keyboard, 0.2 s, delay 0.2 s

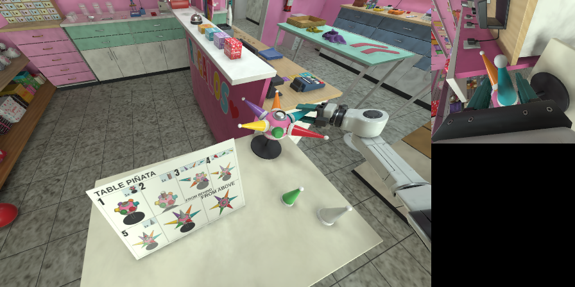R 379 423 508, -66 35 66, 37 92 -13, 53. Base. Head -20 52. Camera 1400, 0 79 62, 100 0 0

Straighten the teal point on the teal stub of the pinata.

> x4
